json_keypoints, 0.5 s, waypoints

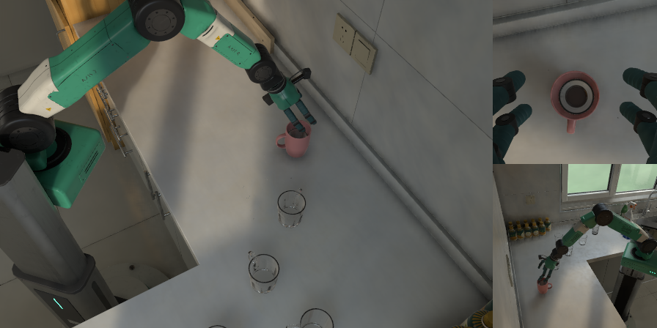R 444 -557 185, 29 -43 -86, -82 -57 0, 89, tips 18 -53 147, 18 52 147, -18 53 147, -18 -53 147. Camera -488 -673 1203, 57 17 -81, 28 -96 0
{"arm": {"points": [409.4, -505.6, 287.4, 489.2, -525.8, 184.5, 399.6, -587.5, 184.6], "thumb": [18.4, -52.8, 146.6], "index": [18.4, 52.0, 146.7], "middle": [-18.4, 53.2, 146.9], "ring": [-18.4, -52.6, 146.9]}}

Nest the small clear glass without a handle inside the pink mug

{"arm": {"points": [380.7, -464.1, 333.1, 460.9, -484.1, 230.3, 370.4, -546.3, 230.4], "thumb": [18.4, -52.7, 146.4], "index": [18.4, 52.4, 146.5], "middle": [-18.4, 53.5, 146.7], "ring": [-18.4, -52.9, 146.7]}}
